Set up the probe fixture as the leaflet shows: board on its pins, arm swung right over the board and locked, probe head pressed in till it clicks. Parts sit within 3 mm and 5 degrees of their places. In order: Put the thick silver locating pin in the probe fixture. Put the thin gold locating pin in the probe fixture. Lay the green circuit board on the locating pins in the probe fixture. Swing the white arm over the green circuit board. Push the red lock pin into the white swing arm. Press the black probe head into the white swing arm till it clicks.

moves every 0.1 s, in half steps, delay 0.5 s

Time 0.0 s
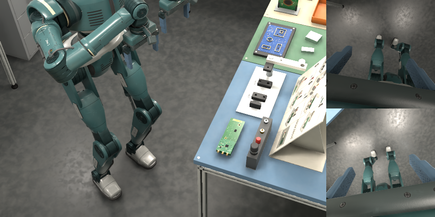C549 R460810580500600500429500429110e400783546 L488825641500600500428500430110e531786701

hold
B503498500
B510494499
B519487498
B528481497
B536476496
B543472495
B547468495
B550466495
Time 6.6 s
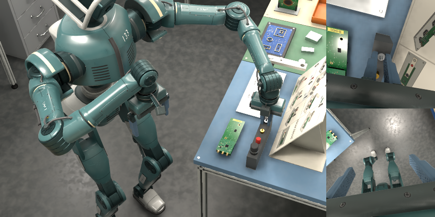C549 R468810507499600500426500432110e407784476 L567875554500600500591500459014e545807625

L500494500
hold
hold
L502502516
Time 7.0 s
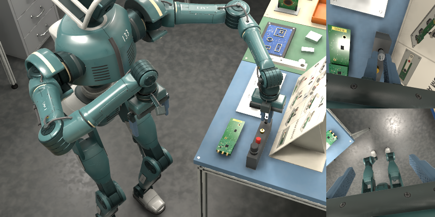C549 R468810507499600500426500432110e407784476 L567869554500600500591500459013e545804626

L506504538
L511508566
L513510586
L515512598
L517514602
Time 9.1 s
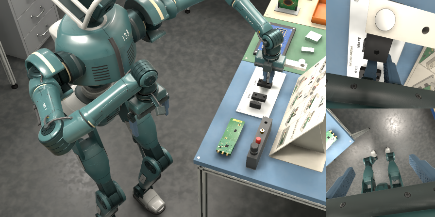C549 R468810507499600500426500433110e407784476 L578881614500600500591500459013e532802669

L500514500
L500514500
hold
hold
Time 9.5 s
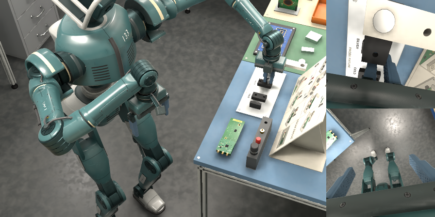C549 R468810507500600500426500432110e407784476 L578883614500600500591500459013e532802668

hold
L500502500500500500514
L500502500500500500510
hold
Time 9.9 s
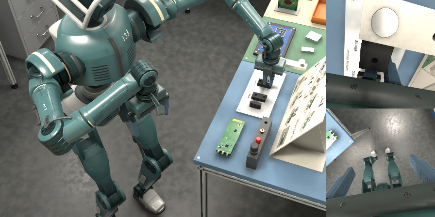C549 R468810507500600500426500432110e407784476 L578886614500600500591500459013e532803667

hold
L498496494
L496484482
L492476458
L487474432
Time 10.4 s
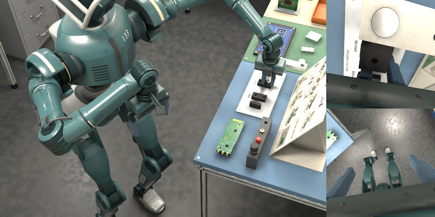C549 R468810507499600500426500432110e407784476 L578886614500600500591500459023e533803667

L483474412500500500508e527502454
L481474402e529502444
L479474400e529502438
L479474400
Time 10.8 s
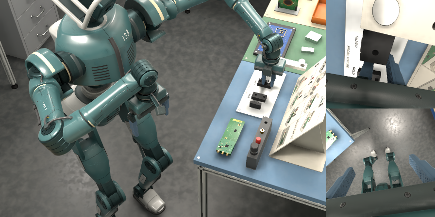C549 R468810507499600500426500433110e407784476 L577883609500600500591500459023e533803666

L479474402500498502500
L479474400
L479472400
L479472400
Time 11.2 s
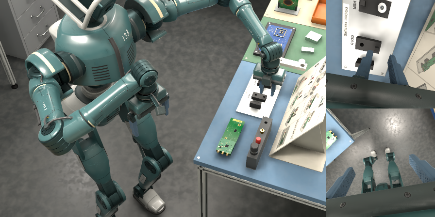C549 R468810507499600500426500433110e407784476 L573878592500600500591500459031e538804658

L481476404
L483478410
L485488428498500500500
L489504454
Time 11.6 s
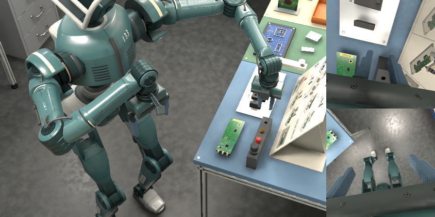C549 R468810507499600500426500432110e407784476 L568872569499600500592501460031e543804642

L496512478
hold
hold
hold
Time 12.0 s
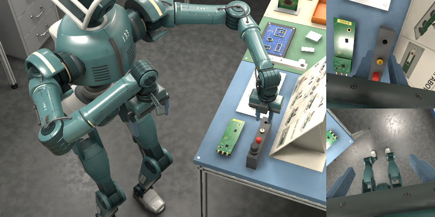C549 R468810507499600500426500433110e407784476 L564867549499600500592501460031e545804623

L500500500
L500502500500500500492
L500514500
L500528500
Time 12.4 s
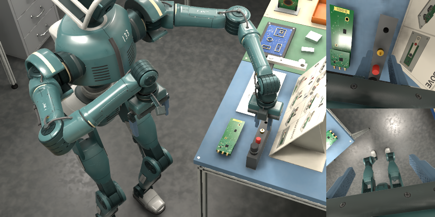C549 R468810507499600500426500432110e407784476 L563868545499600500592501460031e545805618

L500532500
L500528500
L498516500
hold
L500500500
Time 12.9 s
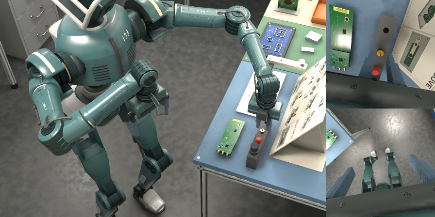C549 R468810507500600500426500432110e407784476 L563870545499600500592501460023e545806617

L500500500500500500485
hold
L500500500
hold
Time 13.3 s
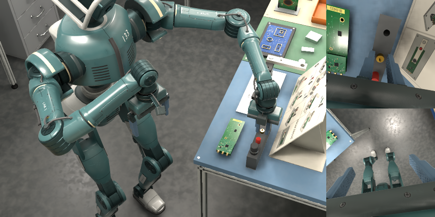C549 R468810507499600500426500433110e407784476 L563875545499600500592501460023e544808617

L500498500
L500486500500500500494
L500474500
L500468500
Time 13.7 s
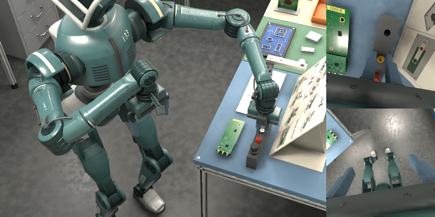C549 R468810507499600500426500433110e407784476 L563875545499600500592501460014e544808617

L500470500
L500482500
hold
hold
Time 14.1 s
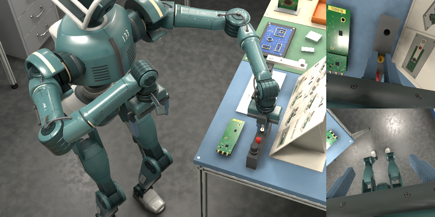C549 R468810507499600500426500433110e407784476 L563872545499600500592501460013e545807617

hold
L500494512e502486510
L500490528e502486530
L501498554
